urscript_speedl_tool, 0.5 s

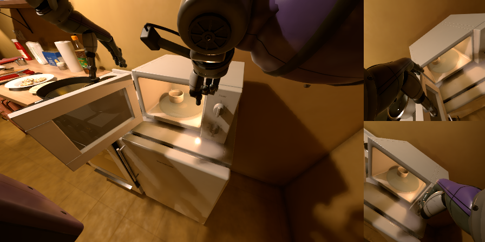R 50 175 289, -2 100 8, 32 -8 94, 0, tips 31 56 83, 18 41 122, 6 44 75, -10 40 67. L -225 121 392, 0 100 0, -38 0 -92, 96, tips 15 12 123, 21 -106 124, 4 -106 125, -13 -107 122. Camera 392, 0 65 76, 100 0 0

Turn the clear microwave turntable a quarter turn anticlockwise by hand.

speedl(in_tool([0.165, 0.053, 0.146, -0.43, 0.27, -0.41]), a=5) # right
rq_move(255) # right
set_thumb([0.000, 0.000, 0.000]) # right
set_index([0.000, -0.007, -0.003]) # right
set_middle([0.000, 0.000, 0.000]) # right
set_ring([0.000, 0.000, 0.000]) # right
speedl(in_tool([0.000, 0.000, 0.000, 0.00, 0.00, 0.00]), a=5) # left
rq_move(0) # left
set_thumb([0.000, 0.000, 0.000]) # left
set_index([0.000, 0.000, 0.000]) # left
set_middle([0.000, 0.000, 0.000]) # left
set_ring([0.000, 0.000, 0.000]) # left
